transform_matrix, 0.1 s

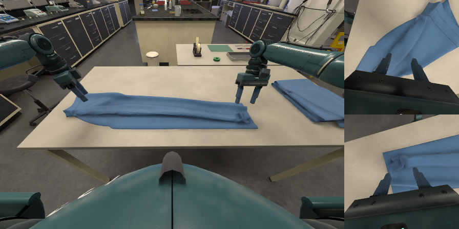R 509 -337 100, -35 1 -94, 0 100 1, 60. L 525 403 120, 1 -16 -99, 87 48 -7, 54. Base. Head 0 48. Camera 108 0 451, 67 0 -74, 0 -100 0
right matrix: -0.936 -0.003 -0.352 0.509 -0.006 1.000 0.007 -0.337 0.352 0.008 -0.936 0.100; gripper: 0.060
left matrix: -0.484 0.875 0.012 0.525 0.863 0.480 -0.158 0.403 -0.144 -0.066 -0.987 0.120; gripper: 0.054
base: 0.000 0.000 0.000
head: 0.001 0.838

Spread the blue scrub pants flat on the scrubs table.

right matrix: -0.936 -0.003 -0.352 0.509 -0.006 1.000 0.007 -0.338 0.352 0.009 -0.936 0.096
left matrix: -0.389 0.920 -0.053 0.530 0.915 0.379 -0.139 0.394 -0.108 -0.102 -0.989 0.110
